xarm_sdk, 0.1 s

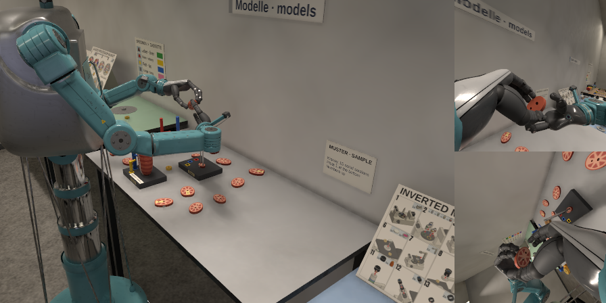R 463 -22 320, -26 81 53, 32 59 -74, 69, tips 15 5 125, 21 89 126, 4 89 125. L 456 4 340, 30 -81 -50, -90 -7 -44, 31, tips 15 -19 124, 20 -65 125, 4 -65 126. Base. Camera 216 -1343 750, 24 88 -41, 96 -26 0
right.set_servo_cartesian([463.3, -22.2, 319.8, -54.3, -24.3, 1.4])
right.set_gripper_position(611)
right.move_thumb(15.0, 4.9, 124.7)
right.move_index(20.8, 88.6, 125.7)
right.move_middle(3.7, 89.4, 125.3)
left.set_servo_cartesian([455.8, 4.2, 339.8, -138.6, -48.4, -119.2])
left.set_gripper_position(275)
left.move_thumb(15.1, -19.2, 124.2)
left.move_index(20.4, -65.1, 125.4)
left.move_middle(3.9, -65.5, 125.7)
base.move(0.0, 0.0, 0.0)

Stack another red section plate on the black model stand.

right.set_servo_cartesian([459.1, -11.8, 325.1, -53.5, -23.5, 1.1])
right.set_gripper_position(585)
right.move_thumb(15.0, 4.9, 123.7)
right.move_index(20.8, 89.6, 125.7)
right.move_middle(3.7, 88.4, 125.3)
left.set_servo_cartesian([455.7, 4.2, 339.8, -138.6, -48.4, -119.2])
left.set_gripper_position(145)
left.move_thumb(15.4, -28.6, 122.9)
left.move_index(20.8, -59.5, 124.4)
left.move_middle(4.1, -61.7, 124.4)
base.move(-0.1, 0.2, 0.0)
